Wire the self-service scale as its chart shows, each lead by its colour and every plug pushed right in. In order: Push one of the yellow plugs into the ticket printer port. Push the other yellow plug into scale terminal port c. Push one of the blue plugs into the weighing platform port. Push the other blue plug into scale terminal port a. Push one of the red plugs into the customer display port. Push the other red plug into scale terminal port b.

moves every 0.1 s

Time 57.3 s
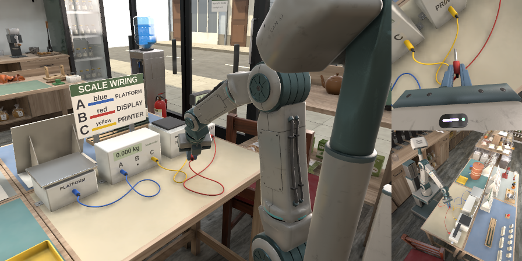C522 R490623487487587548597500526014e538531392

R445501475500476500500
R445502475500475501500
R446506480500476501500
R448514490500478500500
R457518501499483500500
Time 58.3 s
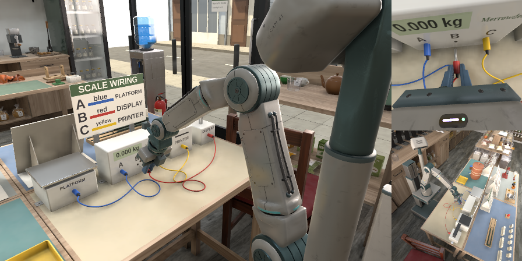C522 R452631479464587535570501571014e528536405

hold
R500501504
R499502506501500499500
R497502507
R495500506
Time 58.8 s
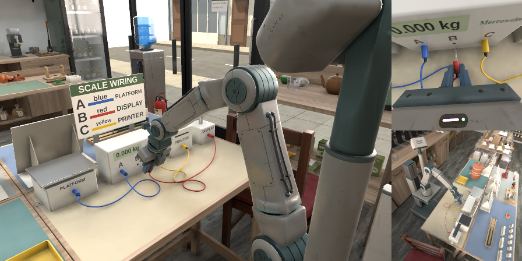C522 R452631481465587535570500571014e527536406

R494500505
R494500505
R493500506
R493499508
R492500510
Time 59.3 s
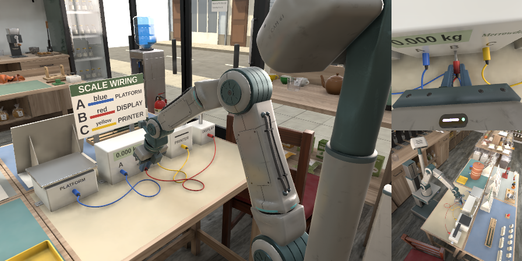C522 R448631484465587535570500571014e524538409

R492500510
R492500510
R492501510
R492501511
R493501509
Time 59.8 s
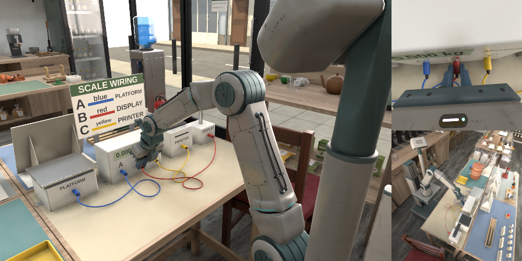C522 R444631487465587535570500571014e521540412

hold
hold
R501502502
R504502499
R505502498
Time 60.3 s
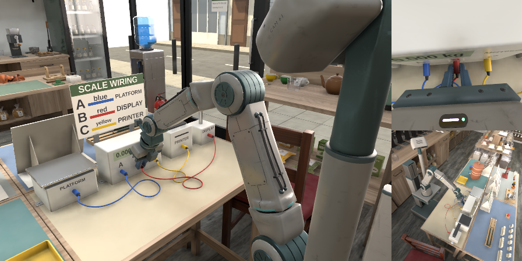C522 R444631488464587535570500571014e522540412

hold
hold
R505502499499501499514
R505502499499501499510
hold
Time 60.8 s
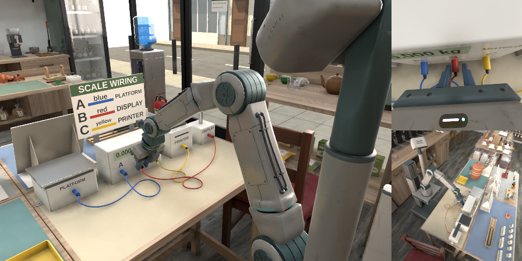C522 R446632487464586535571500571024e522540412

hold
R502493497
R507481491
R515472483
R524468476
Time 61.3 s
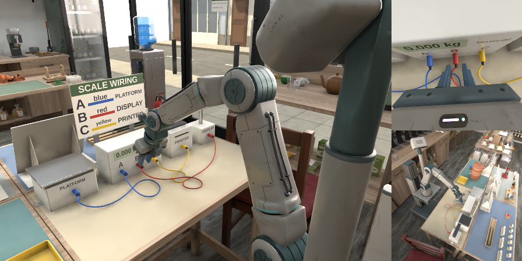C522 R450623482465586536571500571024e526537406

R531472471500500500526
R534478467
R532484468
R527486473
R518490482
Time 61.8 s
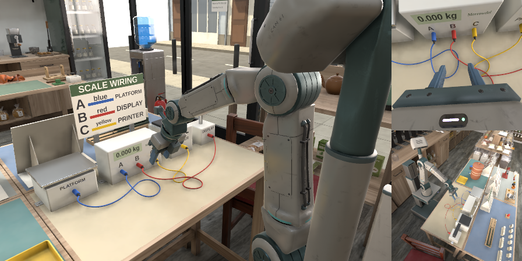C522 R466613467464586536571500571050e540530385

R508496492
hold
hold
hold
hold
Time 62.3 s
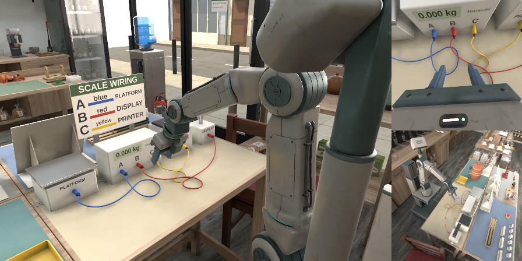C522 R467612466465586536571500571050e542530382

hold
hold
hold
hold
hold
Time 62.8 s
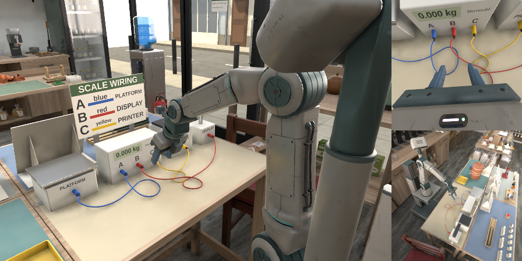C522 R467612466465586536571500571050e542530383

done
